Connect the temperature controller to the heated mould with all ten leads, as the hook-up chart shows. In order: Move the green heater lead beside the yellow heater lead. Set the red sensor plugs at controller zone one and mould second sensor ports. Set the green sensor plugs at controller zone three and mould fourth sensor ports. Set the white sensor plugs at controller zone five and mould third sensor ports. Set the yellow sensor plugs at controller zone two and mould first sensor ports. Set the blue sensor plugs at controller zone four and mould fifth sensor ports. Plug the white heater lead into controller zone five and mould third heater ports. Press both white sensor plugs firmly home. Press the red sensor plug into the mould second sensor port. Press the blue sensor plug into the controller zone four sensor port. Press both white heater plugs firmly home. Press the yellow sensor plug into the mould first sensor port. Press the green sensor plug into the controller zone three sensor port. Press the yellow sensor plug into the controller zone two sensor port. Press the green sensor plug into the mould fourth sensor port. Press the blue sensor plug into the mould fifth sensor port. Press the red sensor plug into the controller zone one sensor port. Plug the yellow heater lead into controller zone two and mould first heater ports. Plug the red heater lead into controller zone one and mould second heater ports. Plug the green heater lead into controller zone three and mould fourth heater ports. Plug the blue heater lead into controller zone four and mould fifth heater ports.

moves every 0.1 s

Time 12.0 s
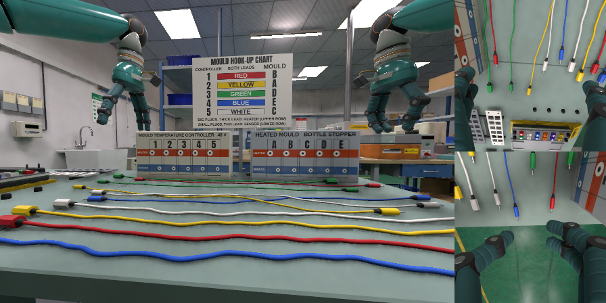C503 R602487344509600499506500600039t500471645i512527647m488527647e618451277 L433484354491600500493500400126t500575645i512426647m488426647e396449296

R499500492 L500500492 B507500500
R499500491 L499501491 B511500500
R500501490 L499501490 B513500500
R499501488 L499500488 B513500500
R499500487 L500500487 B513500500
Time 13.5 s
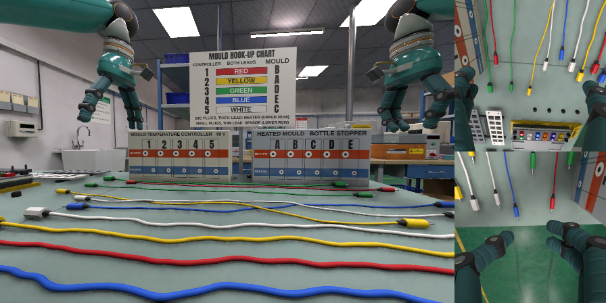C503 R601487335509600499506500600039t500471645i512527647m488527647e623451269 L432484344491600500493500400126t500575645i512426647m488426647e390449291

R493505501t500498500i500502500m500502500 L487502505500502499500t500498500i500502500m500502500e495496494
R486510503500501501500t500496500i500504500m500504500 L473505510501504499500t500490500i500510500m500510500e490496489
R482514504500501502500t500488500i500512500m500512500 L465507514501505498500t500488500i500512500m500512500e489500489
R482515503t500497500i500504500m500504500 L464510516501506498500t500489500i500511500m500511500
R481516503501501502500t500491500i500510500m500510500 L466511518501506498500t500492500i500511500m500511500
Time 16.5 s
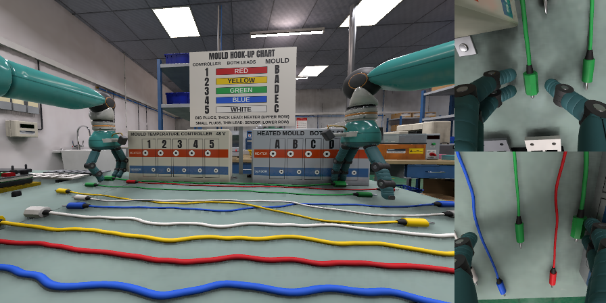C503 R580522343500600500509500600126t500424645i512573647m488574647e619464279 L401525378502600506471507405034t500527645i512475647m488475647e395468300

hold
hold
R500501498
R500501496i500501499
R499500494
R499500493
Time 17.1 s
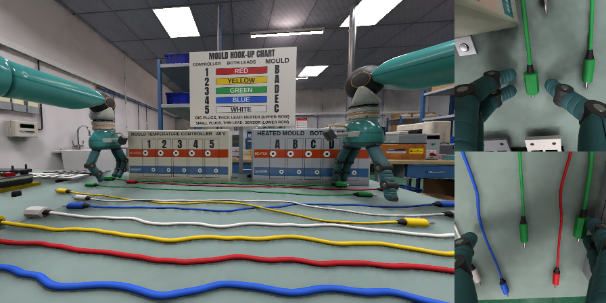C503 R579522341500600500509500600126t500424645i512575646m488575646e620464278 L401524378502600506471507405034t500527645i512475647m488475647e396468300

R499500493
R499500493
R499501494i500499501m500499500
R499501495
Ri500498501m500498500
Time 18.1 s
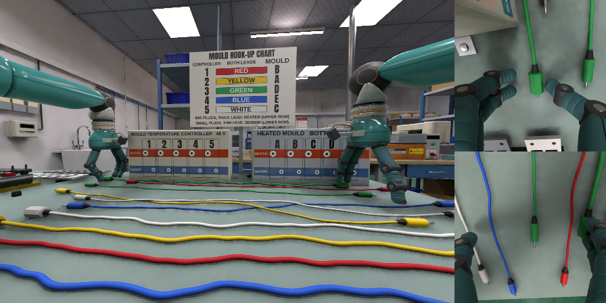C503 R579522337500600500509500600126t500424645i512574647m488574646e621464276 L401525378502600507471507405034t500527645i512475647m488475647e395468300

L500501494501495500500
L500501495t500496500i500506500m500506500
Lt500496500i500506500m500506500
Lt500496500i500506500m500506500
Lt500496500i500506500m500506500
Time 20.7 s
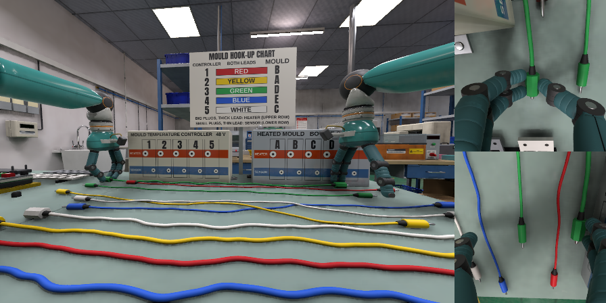C503 R579522342499600494508506599126t500424645i512575646m488574646e617465281 L401525376502600507475508404012t500517645i512488646m488489646e393467297

R499508498
R500508497
R501508495m500498501
R501507492
R501506489i500495502m500495502
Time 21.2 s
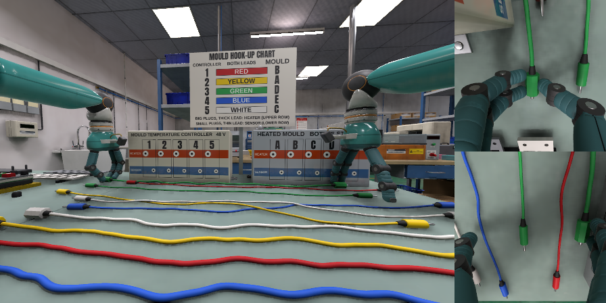C503 R579523341499600497509503600126t500424645i512579644m488579644e619465279 L401525376502600507475508404012t500517645i512488646m488489646e393467297

R500506487i500493503m500493503
R500506483i500491504m500491504
R500507481i500489505m500489505
R501508486i500488505m500488505
Ri500488505m500488505
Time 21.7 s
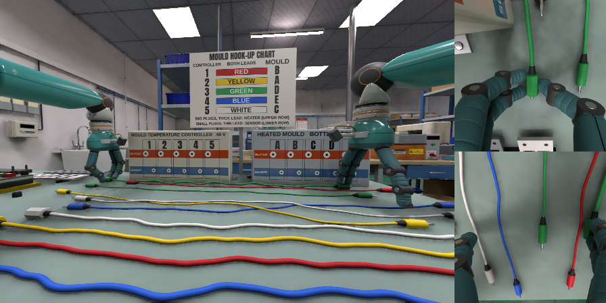C503 R578522335499600499508502600126t500424645i512577645m488578645e622464275 L401525376502600508475508404012t500517645i512488646m488489646e393467298

Ri500489504m500489504
Ri500489504m500489504
R501508498t500502501i500492503m500492503
R501502498t500506503e496498505
R501495499t500513504i500488504m500488504
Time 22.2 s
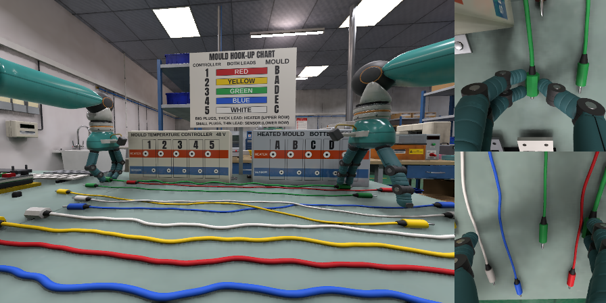C503 R578522334499600498508502600126t500426646i512574646m488575646e622463275 L401525376502600507475508404012t500517645i512488646m488489646e393467298

R501492501t500524506i500480506m500480506
R501492503t500526505i500480505m500479505
R501494504499500500500t500528502i500478503m500478503
R501497506501500500500t500484494i500512495m500511495
R500498508502500500500t500484493i500509494m500509494
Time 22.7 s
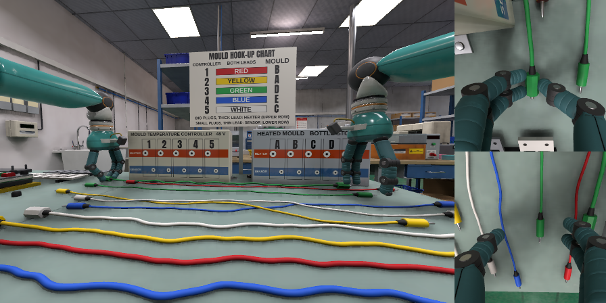C503 R579518336499600495508505600078t500455652i512551652m488550652e621462276 L401525376502600508475508404012t500517645i512488646m488489646e393467297

R501499510502500500500t500490494i500508495m500507495
R501499511503500500500t500508497i500497497m500496497
R501499511504500499500t500515499i500492499m500491499
R501500512504500499500t500513499i500490499m500490499
R501501513504500500500t500507500i500489500m500488500
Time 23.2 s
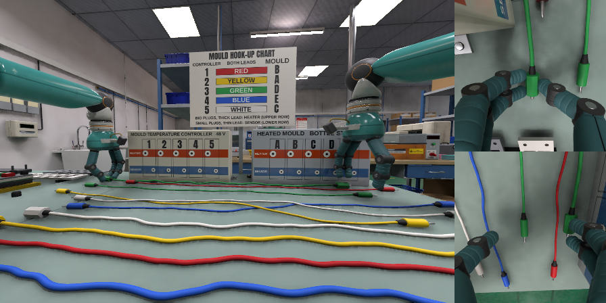C503 R579518342500600501508499600082t500454646i512553647m488551647e619463278 L401525376502600507475508404012t500517645i512488646m488489646e393467297

R502502514504500500500t500501500i500488500m500488500
R502503514504500500500t500501500i500488500m500488500
R501502509t500503500i500488500m500488500
Rt500506500i500488500m500488500
Rt500509500i500488500m500488500
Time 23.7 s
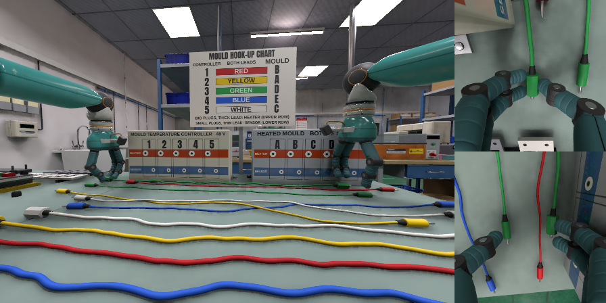C503 R580519347500600506508494599060t500458646i512535647m488534647e618464280 L401525376502600507475508404012t500517645i512488646m488489646e393467297

Rt500511500i500488500m500488500
Rt500512500i500494500m500495500
Rt500512500i500495500m500495500
Rt500504499i500496499m500496499
Rt500514495i500486496m500486496
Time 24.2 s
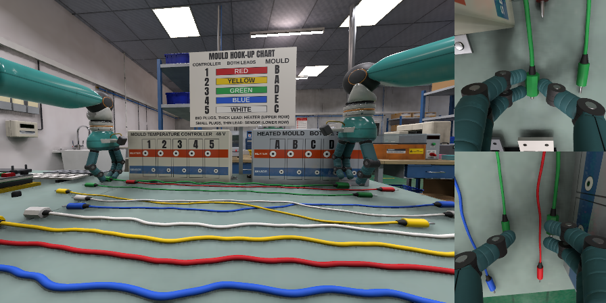C503 R580519347500600506508494599033t500474646i512524647m488523646e618464280 L401525376502600507475508404012t500517645i512488646m488489646e393467297

R500500499t500497500i500505500m500506500
R500500493497500500500t500486501i500516501m500517501
R500500488494501500500t500493502i500509502m500510502
R499500486493501500500t500490501i500510501m500511501
R497499487494500500500t500497500i500504500m500504500
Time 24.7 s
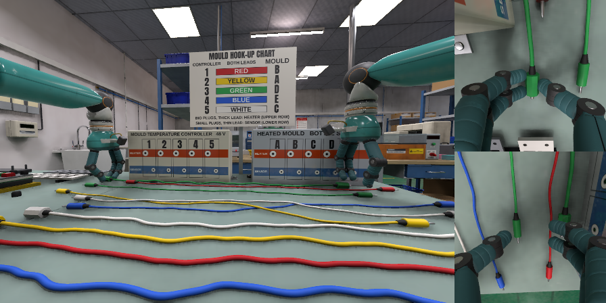C503 R580519343500600499509501600045t500468645i512530647m488530647e618464279 L401525376502600507475508404012t500517645i512488646m488489646e393467297

R498499492496500500500t500488500i500513500m500512500
Rt500482500i500519500m500518500
Rt500476500i500524500m500525500
Rt500473500i500527500m500527500
Rt500478500i500521500m500522500
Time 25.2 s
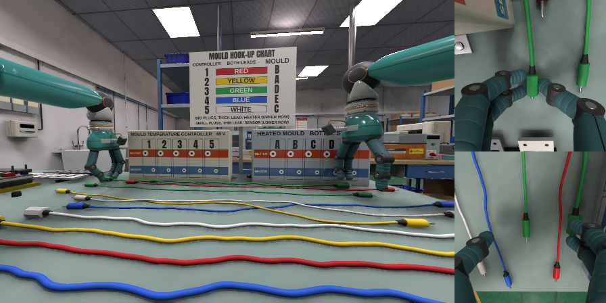C503 R579519341500600496509504599100t500441646i512558648m488558648e618463280 L401525376502600507475508404012t500517645i512488646m488489646e393467297

Rt500486500i500515499m500515499
Ri500508499m500508499
Rt500496499
Rm500502500
hold
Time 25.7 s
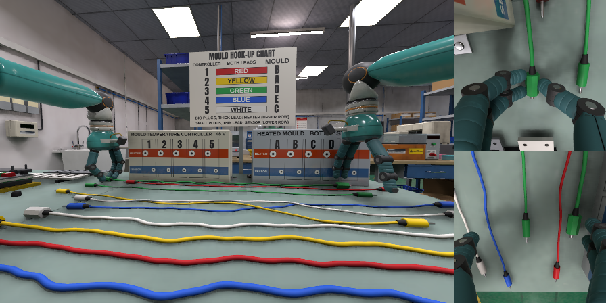C503 R579518341500600496509504599126t500426646i512574647m488574646e618463280 L401525376502600507475508404012t500517645i512488646m488489646e393467297

Rt500499500
hold
hold
R499503503500499500500
R498505505
R498507503
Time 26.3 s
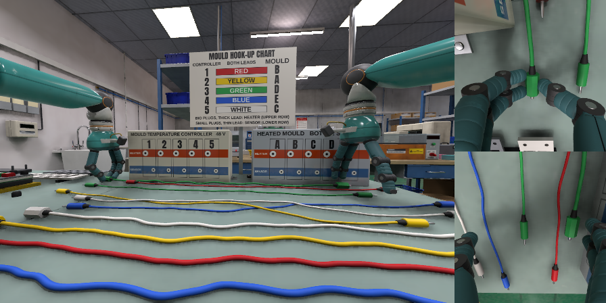C503 R579519342500600496508504600126t500425646i512574647m488574647e617464280 L401525376502600507475508404012t500517645i512488646m488489646e393467297

R500508501
R501508500e501500499
R500507500e501499498
R500505500
R500504500
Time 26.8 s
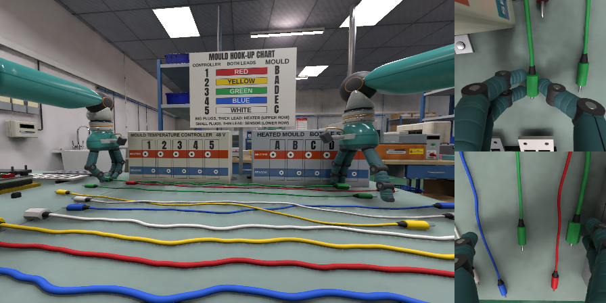C503 R579524342500600496508504600126t500425646i512574647m488574647e617465280 L401525376502600508475508404012t500517645i512488646m488489646e393467297

hold
R500500500
hold
hold
R500501498500500501500
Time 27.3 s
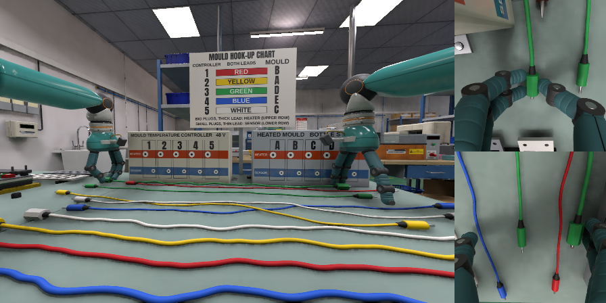C503 R579525342500600496508504600126t500425646i512574646m488574647e617466280 L401526376502600507475508404012t500517645i512488646m488489646e393467297

R501503495
R501503492
R500501491
R499500491
R500500491
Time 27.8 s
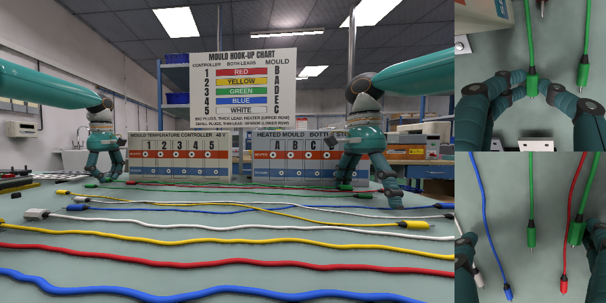C503 R579526338499600496508504600126t500425646i512574646m488574647e620466278 L401526376502600507475508404012t500517645i512488646m488489646e393467297

R500499491
R499499491 Lt500485494i500510497
R500499493
R500499495
R500500497
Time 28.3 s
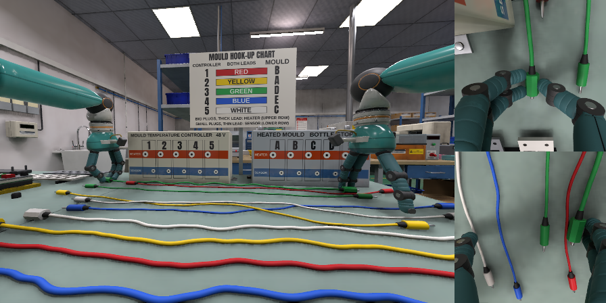C503 R579525334499600496508504600126t500425646i512574646m488574647e622465275 L401526376502600507475508404012t500517645i512487647m488489646e393467297

hold
hold
hold
hold
hold
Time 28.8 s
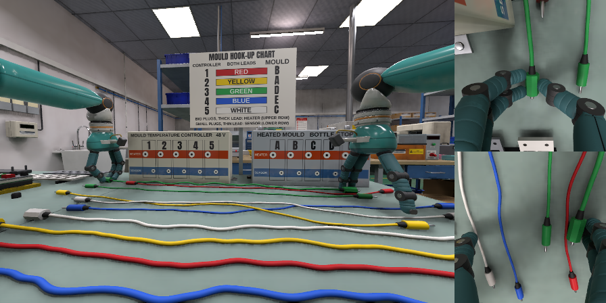C503 R579525334499600496508504600126t500425646i512574646m488574647e622465275 L401526376502600507475508404012t500517645i512487647m488489646e393467297

hold
hold
hold
hold
hold
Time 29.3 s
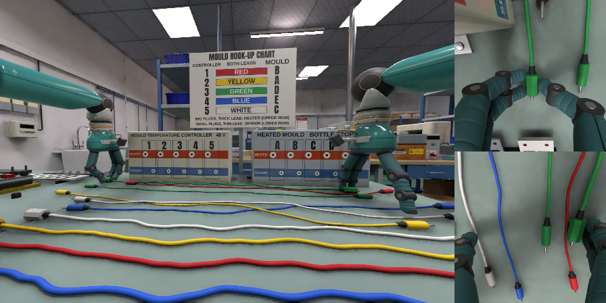C503 R579525334499600496508504600126t500425646i512574646m488574647e622465275 L401526376502600507475508404012t500517645i512487647m488489646e393467297

hold
hold
hold
hold
hold
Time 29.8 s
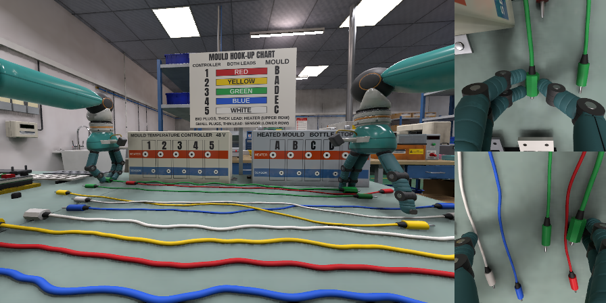C503 R579525334499600496508504600126t500425646i512574646m488574647e622465275 L401526376502600507475508404012t500517645i512487647m488489646e393467297

hold
R500499500t500501500i500499500m500499500
R500495501t500502501i500498501m500498501
R500490502t500507502i500495502m500495502
R499489503502500499500t500507500i500493500m500493500
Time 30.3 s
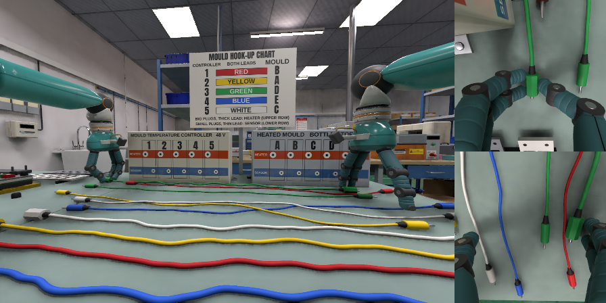C503 R579523334499600496508504600126t500427646i512572647m488572647e622464275 L401526376502600507475508404012t500517645i512487647m488489646e393467297

R499490503504500499500t500510499i500489499m500490499
R500492507t500508499i500491499m500492499
R501495511502501500500t500507499i500490499m500491499
R501498514503502500500t500506500i500489500m500490500
R500499515504503499500t500506500i500489500m500489500
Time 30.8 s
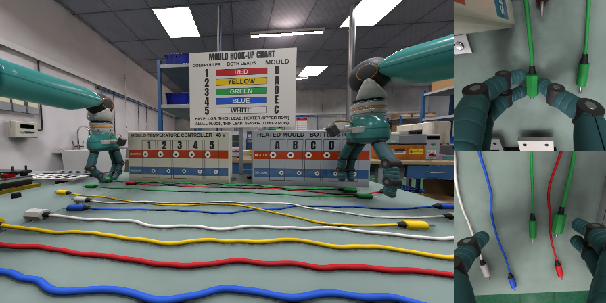C503 R579520339500600501510499600099t500440646i512556647m488557647e621464276 L401526376502600507475508404012t500517645i512487647m488489646e393467297

R500500516t500507500i500488500m500489500
R501502516t500507500i500488500m500489500
R501503514t500507500i500488500m500489500
R501503511t500508500i500488500m500489500
R500502508t500508500i500488500m500489500 Li500511496m500510496
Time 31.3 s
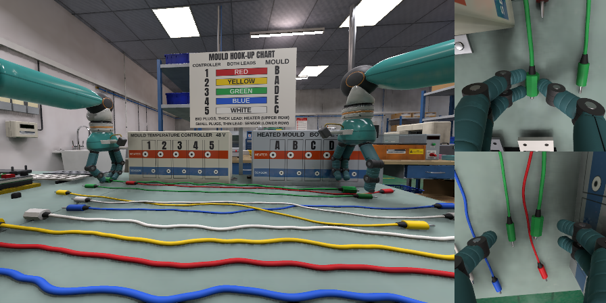C503 R579520346501600503512497599072t500450646i512539647m488541647e617465280 L401526376502600507475508404012t500517645i512487647m488489646e393467297

R500502506t500509500i500488500m500488500
Rt500509500i500488500m500488500
Rt500509500i500495500m500488500
Rt500512500i500494500m500494500
Rt500512500i500496500m500494500
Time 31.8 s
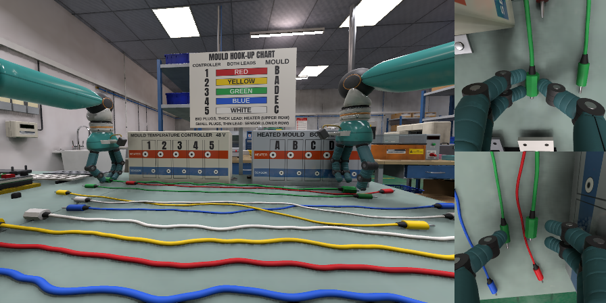C503 R579521348501600503512497599044t500464646i512525647m488525647e617465281 L401526376502600507475508404012t500517645i512487647m488489647e393467297

Rt500513500
Rt500504499i500496499m500495499
R499501500t500504500i500501500m500501500
R499504501501501501500t500501500i500501500
R498507501502502501500t500502500m500502500e502499498
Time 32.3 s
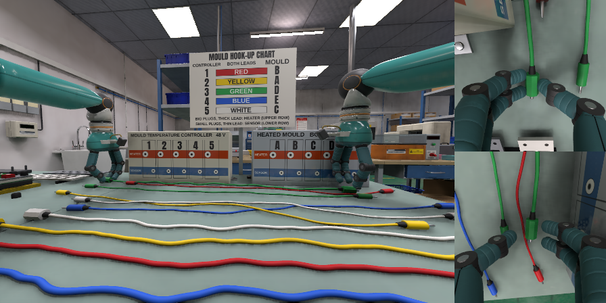C503 R579522348500600504512496599030t500475646i512522647m488522647e617466281 L401526376502600507475508404012t500517645i512487647m488489647e393467297

R499509500
R499508500
R500508499
R500506500
R500503500
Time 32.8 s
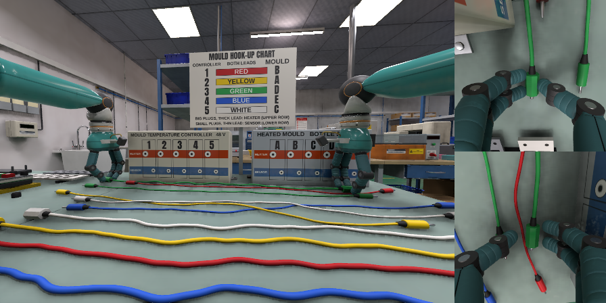C503 R579526348500600505513495599030t500476646i512522647m488523647e617466281 L401525376502600507475508404012t500517645i512487647m488489647e393467297

R500501500
Rt500505500i500496500m500496500
Ri500495500m500495500
Rt500505500i500495500m500495500
Rt500506500i500495500m500495500
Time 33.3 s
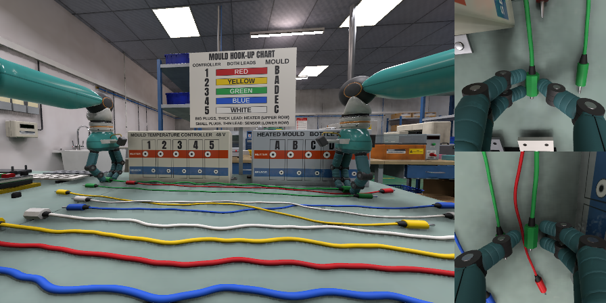C503 R579526348500600505513495599021t500480646i512518647m488519647e617466281 L401525376502600507475508404012t500517645i512487647m488489647e393467297

Rt500505500i500495500m500495500
Rt500505500i500495500m500495500
Rt500500499i500500499m500495500
Rt500504498i500497499m500497499
Rt500510496i500493497m500494497
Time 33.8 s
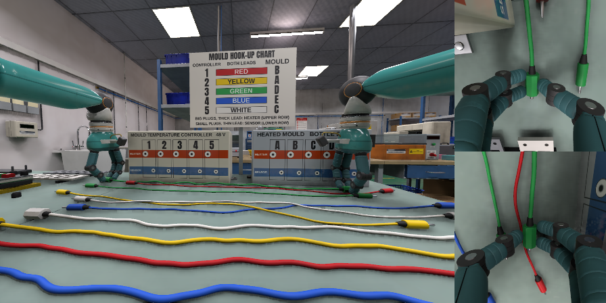C503 R579526348500600505513495599015t500483646i512516647m488514647e617466281 L401525376502600507475508404012t500517645i512487647m488489647e393467297

Rt500516494i500488496m500490496
Rt500516493m500489495
Ri500488496
hold
R500499500 L500499500
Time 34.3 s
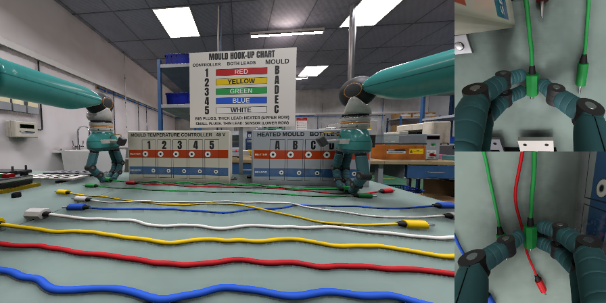C503 R579526348500600505513495599012t500485645i512515646m488514646e617466281 L401525376502600507475508404012t500517645i512487647m488489647e393467297

R500496500 L501496499
R499492500 L501493498
R498489498 L500490497
R498487497 L500488497
R498485497 L500485496
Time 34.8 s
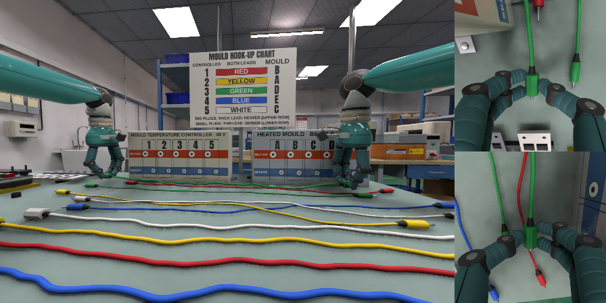C503 R578521347500600505513495599012t500485645i512515647m488514646e617465281 L401521375502600508475508404011t500517645i512487647m488489647e392465296

R498487497 L500486495
R499493498 L500492497
hold
L500500500
R500500500
hold
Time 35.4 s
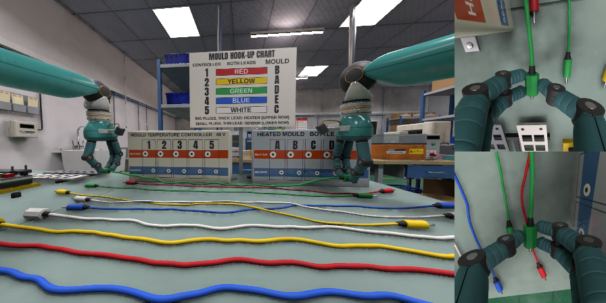C503 R578518346500600505513495599012t500485645i512515647m488514646e617463280 L401518374502600507475508404011t500517645i512487647m488489647e391464295

R499494499 L500495499499499500500
R499482498499500499500 L499483496498497501500
R498473497498500499500 L499473493498496501500
R498470494498499499500 L498471490498495501500
R499473492498499499500 L497476486498495502500
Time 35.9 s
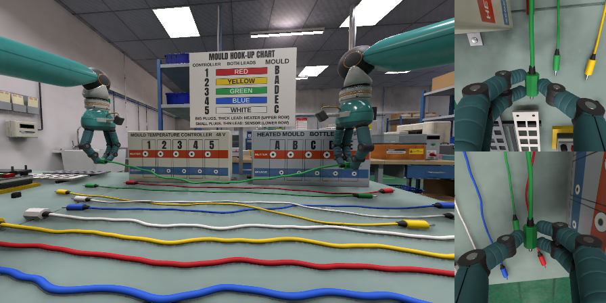C503 R577508345501600503513497599012t500485645i512515647m488514646e616460281 L401508371500600505480505402011t500517645i512487647m488489647e391460295

R500480489498499499500 L497481482498496502500
R499487485498499499500 L496486477498496501500
R498489479498499499500e507492490 L497489471498497500500i500512495
R498491474499499499500e510491486 L497491464498497501500
R499493468499498499500e513493482 L496493458498497501500e476490467
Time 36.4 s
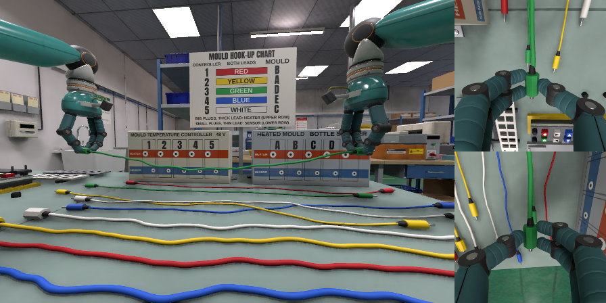C503 R576500335503600501511499599012t500485645i512515647m488514646e619455276 L399500357497600502487501401011t500517645i512488647m488489647e381455285

R500495464e514494479 L496494454e476489464
R499496463499499500500 L498495454499498500500
R498498463499499500500 L499497455499497500500
R498502461499499499500 L499502454
R498504460499499499500 L498504453499498501500
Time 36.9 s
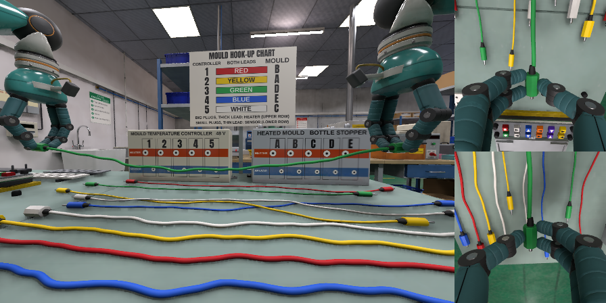C503 R575498315504600500508500600012t500485645i512515647m488514646e627452265 L398498332496600501491500400011t500517645i512488647m488489647e370450264

R498505459 L498503453
R498506462499499500500 L498504457499499500500
R497506467 L497507463499499500500
R497508472 L496511470
R497512476 L498514476
